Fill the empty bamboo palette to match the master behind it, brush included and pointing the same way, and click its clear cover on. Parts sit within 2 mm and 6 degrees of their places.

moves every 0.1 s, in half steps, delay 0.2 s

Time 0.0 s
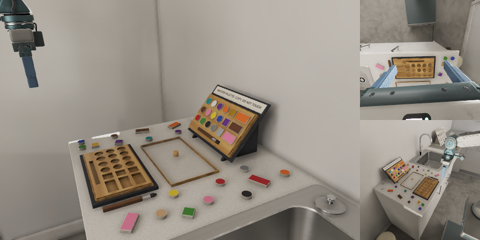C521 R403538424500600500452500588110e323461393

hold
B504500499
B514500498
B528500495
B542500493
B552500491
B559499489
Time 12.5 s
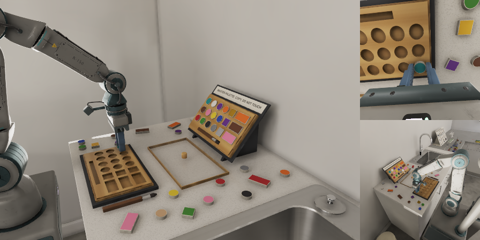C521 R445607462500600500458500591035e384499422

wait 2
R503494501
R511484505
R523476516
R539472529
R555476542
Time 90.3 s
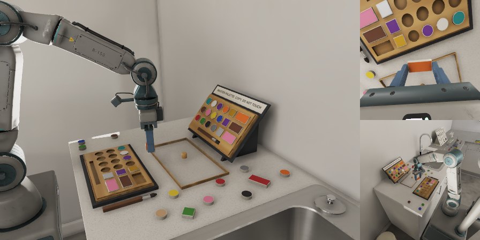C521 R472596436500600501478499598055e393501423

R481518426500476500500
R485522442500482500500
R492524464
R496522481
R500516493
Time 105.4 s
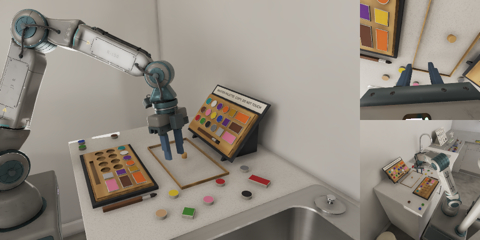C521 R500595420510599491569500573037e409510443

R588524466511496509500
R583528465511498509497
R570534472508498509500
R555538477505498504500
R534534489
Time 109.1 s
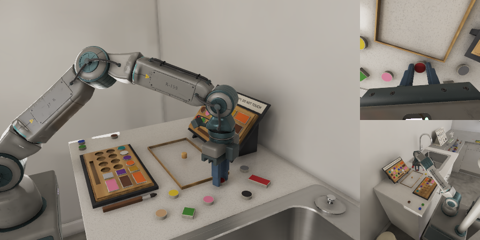C521 R523608412500600500566500575027e442532438

R432462532500496500500
R415468539500492500500
R406474540500490500500
R403480542501490502500
R402484545501490502500
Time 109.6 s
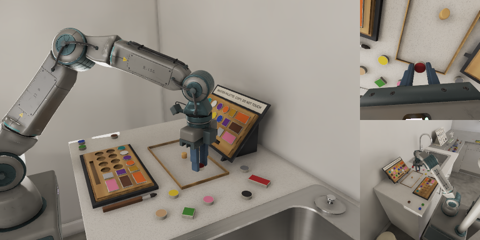C521 R505600420501600500562499578027e423517442

R401486546498488501500
R402488548498486501500
R402490548501486502500
R402494545501488502500
R401498546501488502500
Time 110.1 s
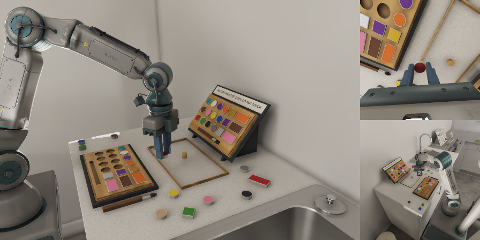C521 R477597433500600501552499585027e398504436

R399500547498486501500
R398500545498486501500
R401500543501488502500
R404504544501488502500
R406512542501488502500
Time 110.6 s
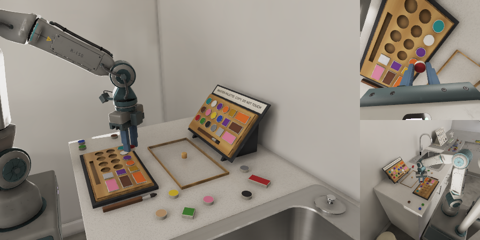C521 R453597443500600500543500590027e380499415

R406518540499490503500
R420522535499492503500e485506457
R435524529500494500500e493504471
R459522518500496500500
R478520507
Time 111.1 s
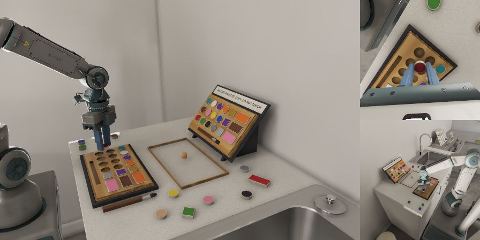C521 R431601453500600500535500594027e374500402

R492516503
R498510501501500502500
R500506500
hold
hold
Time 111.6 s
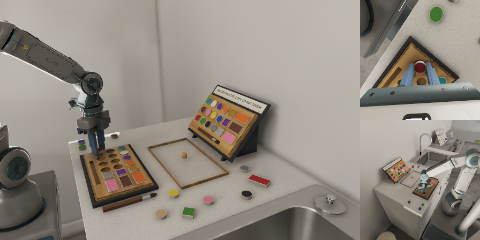C521 R428605454500600500535500594027e374499403

hold
R502504499
R502506499
R500506500
R500504500
R500504500
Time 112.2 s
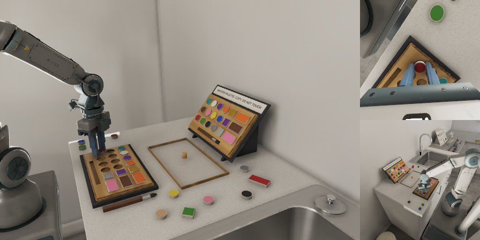C521 R428606454499600500535500594027e375499404

R500504500
hold
hold
hold
R500500500500500500508
hold
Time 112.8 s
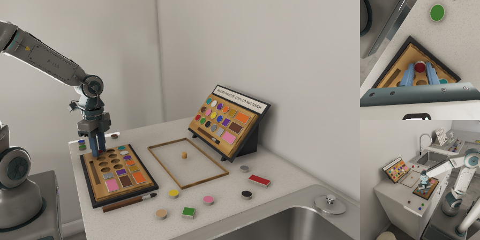C521 R428607454499600500535500594027e375499405

hold
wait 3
R503490498
R508480494
R524470486
R545466477
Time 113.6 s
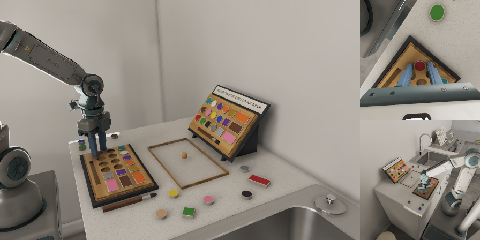C521 R429605453499600500534500594035e374499403

R565468468
R578474459
R589482454
R594486453
R597490451
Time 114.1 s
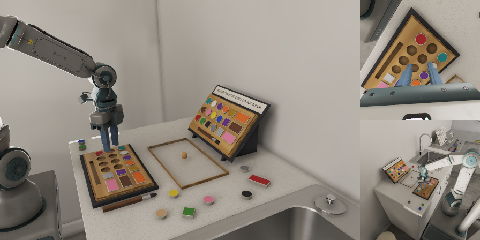C521 R446597445499600500534500594035e377499409

R596492449499500498505
R598496448
R596498449499500498497
R594500450e581530573
R594500453e585536558
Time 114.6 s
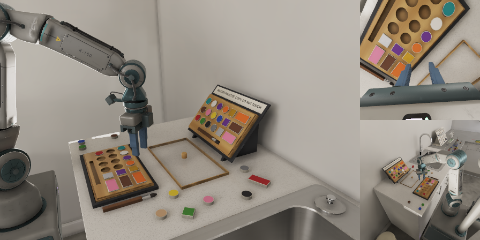C521 R471596432499600500534500594039e392501431

R594500453e590540540
R594500450e592542522
R595500448502500499500e592546510
R592504447
R592508447500500500505
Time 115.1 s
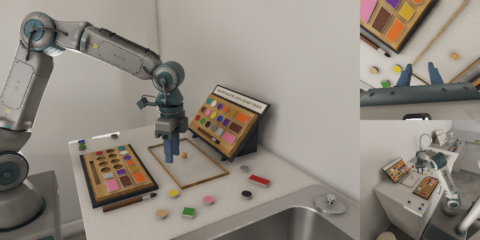C521 R499595418499600501534500594037e415512441

R593510449499500498503
R595512448
R595516448
R592518447
R587522450
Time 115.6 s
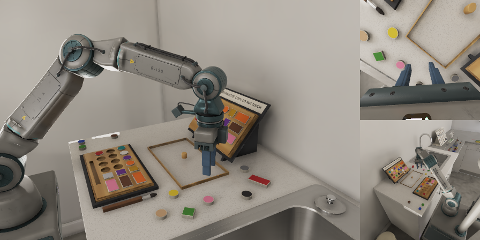C521 R524599404499600500534500594040e439528435

R574526459
R559532469
R538530484
R519524492
R506514498
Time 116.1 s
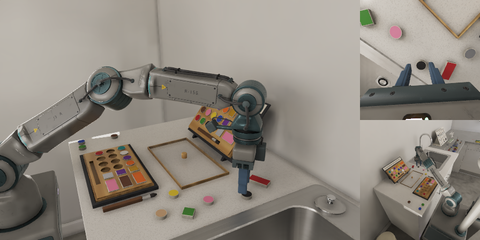C521 R539606396499600500534500594040e455546423

hold
hold
hold
hold
hold
R499508503
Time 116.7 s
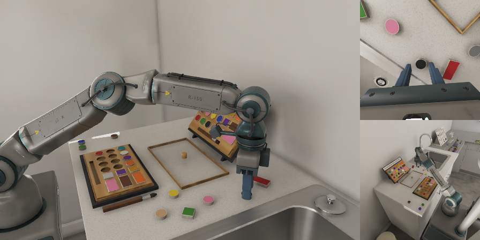C521 R539607396500600500534500594040e456547422

R498514504
R499516506
R501510502
R500506500
hold
hold
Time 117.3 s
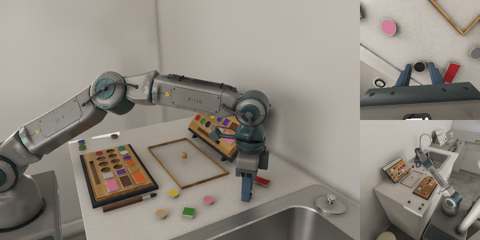C521 R539610397500600500534500594040e456547423

hold
R500500500500500500497
hold
R500500500500500500497
hold
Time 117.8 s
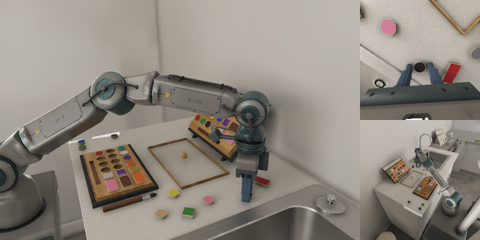C521 R539610397500600500534500594037e456547424

R500500500500500500497
hold
R500500500500500500497
hold
R500500500500500500497
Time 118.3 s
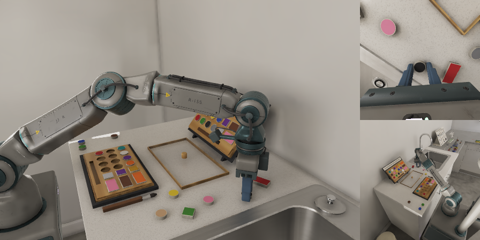C521 R539610397500600500534500594028e456547424

hold
R500500500500500500497
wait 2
R497490502
R489478505
R473468514
R456466520e464448536
R435464529e446432549
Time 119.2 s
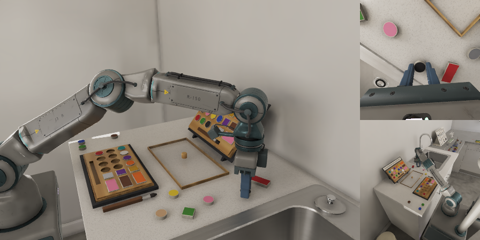C521 R537607398500600500534500594027e453544425

R419466533e430422550
R408470536
R405476535
R405480535
R404484536
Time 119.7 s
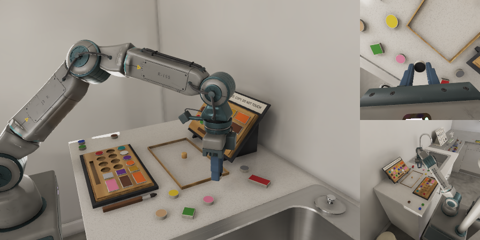C521 R516599406501600500534500594027e435524436

R404488536
R405492535
R407494537
R404496541
R404498541
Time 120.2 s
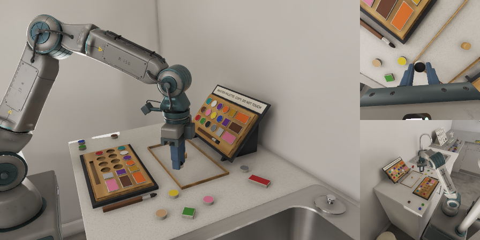C521 R491596416501600500534500594027e411509438

R404498541
R406500540
R405502538
R404504536
R404506536
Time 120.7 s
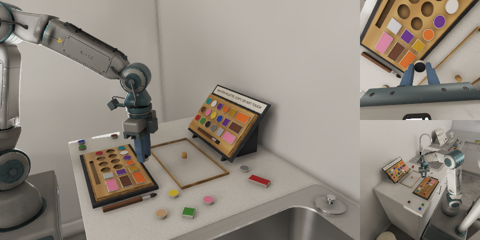C521 R463596427501600500534500594027e386500423

R404512536
R408518536e458508413
R421522530
R440524522
R461524514
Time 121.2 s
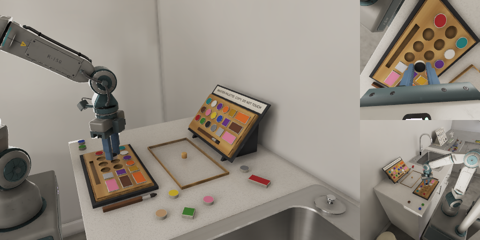C521 R442600435501600500534500594027e373500399

R480522509
R492516503
R498508501
R500504500
R500504500
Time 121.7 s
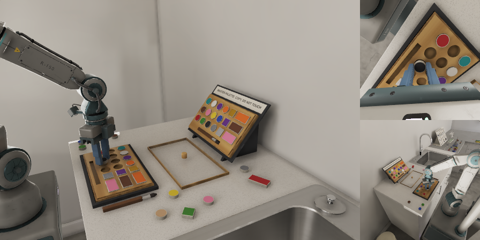C521 R436605437500600500534500594027e372500398

hold
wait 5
R502502499
R502504499
R501506502
hold
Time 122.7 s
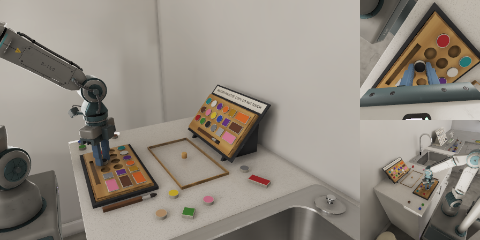C521 R437605437500600500534500594027e372500399

R500502500
hold
hold
R500500500500500500508
hold
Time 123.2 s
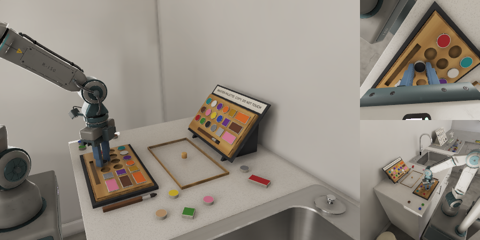C521 R437606437500600500534500594027e373500400

hold
hold
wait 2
R503490498
R510480493
R526472485
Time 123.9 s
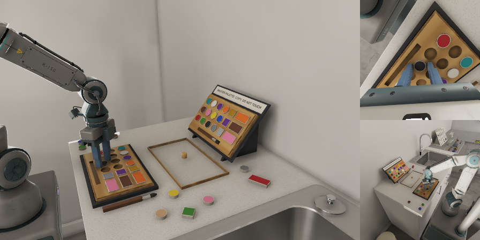C521 R437606437500600500534500594035e373500400

R544472475
R565474463
R579478456500500500504
R587482450
R589486446
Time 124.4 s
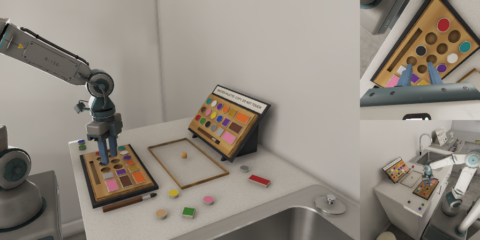C521 R447599430500600500534500594038e376499406

R588490445
R588494448
R590498448
R593502449
R594506446
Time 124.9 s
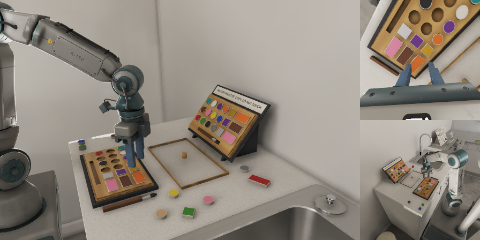C521 R471596417500600500534500594039e394502431

R592506447
R589508446e598548513
R588512448500500500504e595552501
R586520449e591554489
R583524451501500497497e583556480
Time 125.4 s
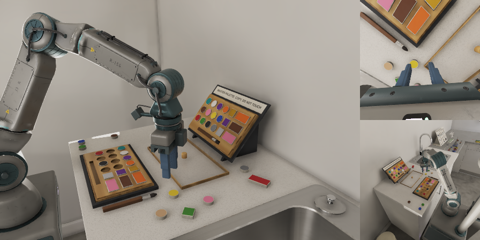C521 R495598404499600500534500594041e421515438

R571528459
R555530470
R535528481
R518524490
R506512498
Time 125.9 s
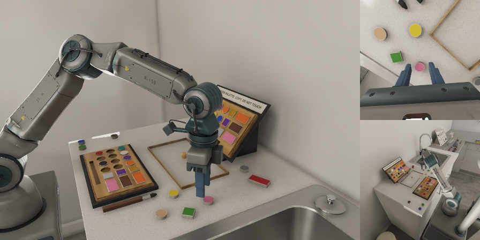C521 R513605393500600501534499594040e438527433

hold
R500500500
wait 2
R497506499
R496514501
R496514501
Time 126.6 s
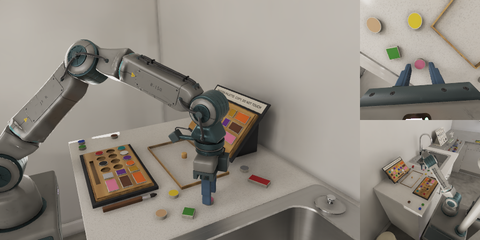C521 R514608392500600500534499594040e439528433

R498510501
R500506500
hold
hold
hold
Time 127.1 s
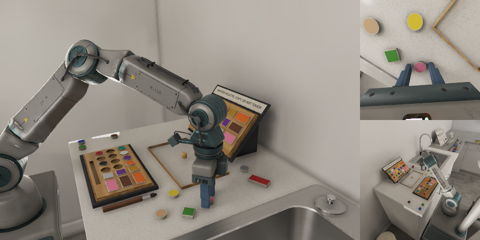C521 R514610393500600500534499594040e440528433

R500500500500500500497
hold
R500500500500500500497
hold
R500498500500500500497
hold
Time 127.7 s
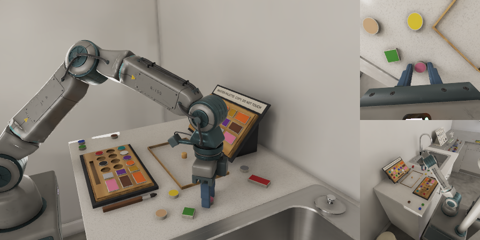C521 R514610392500600500534499594034e440528433

R500500500500500500497
hold
R500500500500500500497
hold
R500500500500500500497
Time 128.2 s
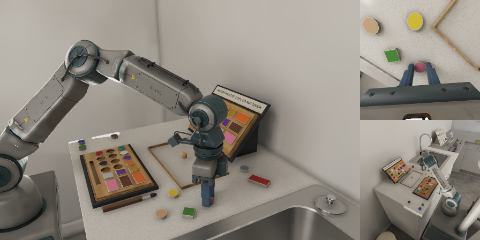C521 R514610392500600500534499594027e440528433

hold
R500500500500500500497
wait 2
R497490502
R491478508
R476466519
R459462533
R441462545
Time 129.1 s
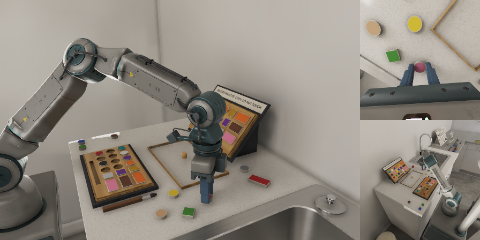C521 R512606394500600501534499594027e436525434

R429468556
R421476561e417450527
R417482563
R420486567
R421488568
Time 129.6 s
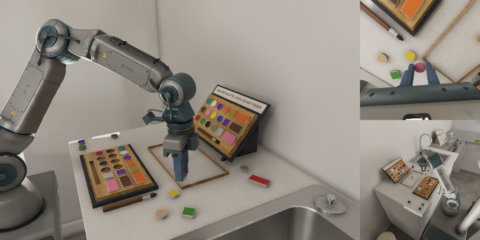C521 R493599408501600500534499594027e416512440

R416490569
R414494568
R412496567
R415496567
R415500567
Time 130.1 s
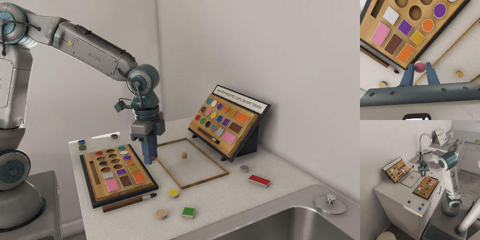C521 R471597426501600500534499594027e391502432

R415506567
R417512566
R420514564
R432518556
R445522544
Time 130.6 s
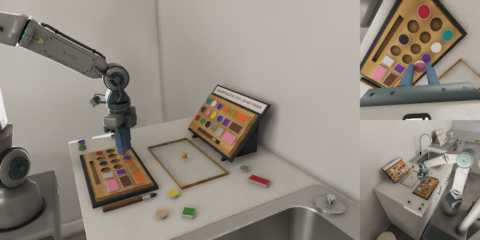C521 R448599445501600500534500594027e379499410

R466524528
R482520512
R492516503
R497510502
R500506500
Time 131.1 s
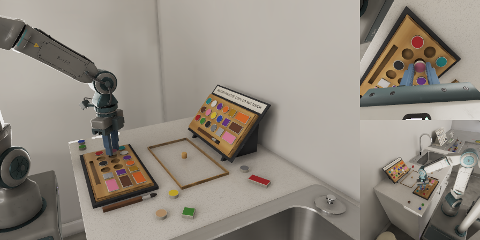C521 R441604449500600500534500594027e378499409

hold
hold
R500502500
hold
hold
